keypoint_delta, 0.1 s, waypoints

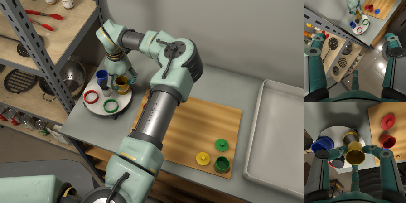R -138 816 582, 0 100 -1, 41 -1 -91, 42, tips 0 -29 146, 25 15 146, -26 15 146. L -462 522 381, 48 73 48, 64 8 -76, 142, tips 0 82 147, 71 -41 147, -71 -41 147. Base. Camera 1784, -2 86 52, 100 3 0

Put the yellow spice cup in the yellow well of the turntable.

R493516517505500489494501517t500507498i491495497m510495497 L500500499501500501501500501 B500500500
